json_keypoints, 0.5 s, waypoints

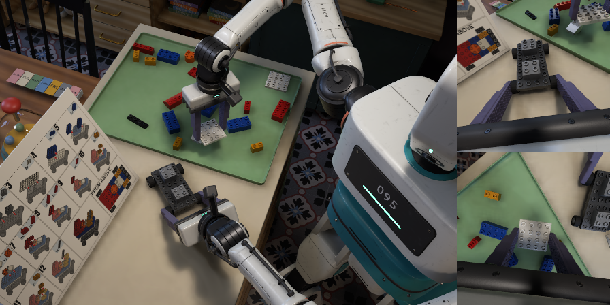R 226 -463 78, 0 0 -100, 100 -3 0, 63. L 372 -330 20, -1 -77 -64, -100 1 0, 89. Base. Camera 658 230 1110, -34 -48 -81, -85 52 5
{"right": {"points": [226.3, -462.7, 198.1, 184.4, -461.5, 78.3, 267.1, -464.3, 77.9]}, "left": {"points": [373.0, -238.5, 97.4, 317.4, -329.6, 20.1, 426.7, -330.9, 20.3]}, "base": [0.0, 0.0, 0.000]}

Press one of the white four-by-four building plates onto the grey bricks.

{"right": {"points": [324.7, -389.0, 201.7, 288.5, -387.9, 81.7, 361.5, -389.7, 81.8]}, "left": {"points": [372.9, -238.4, 97.4, 322.3, -329.6, 20.0, 422.0, -330.7, 20.2]}, "base": [-0.2, 0.0, 0.000]}
